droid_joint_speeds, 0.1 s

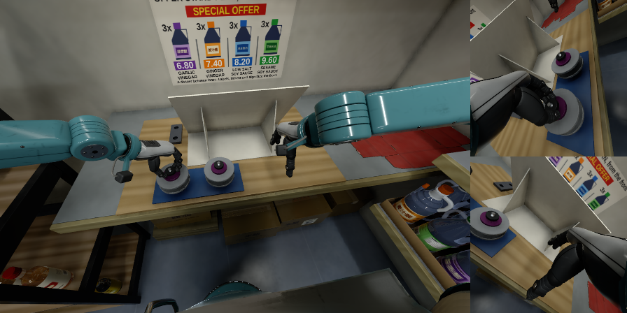R joints 111 55 -109 138 54 -77 90, 416 -191 173, 0 0 -100, 100 -1 0, 96, tips 15 -12 123, 24 105 125, 6 106 125. L joints 107 46 -119 112 76 -32 22, 471 133 103, -1 0 -100, -63 77 1, 23, tips 15 -27 124, 25 -65 125, 6 -66 125. Torso joints 353. Base. Camera 130 -13 526, 65 -11 -75, -16 -99 0

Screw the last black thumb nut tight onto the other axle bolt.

[0.05, 0.00, 0.03, 0.00, 0.06, -0.02, -0.02, 0.00, 0.000, 0.000, 0.000, 0.000, 0.000, 0.000, 0.000, 0.000, 0.000, -0.57, 0.08, 0.79, -0.52, 1.63, -0.53, -2.79, 0.91, 0.000, 0.000, 0.000, 0.000, 0.000, 0.000, 0.000, 0.000, 0.000, -0.016, 0.000, 0.000, 0.00]
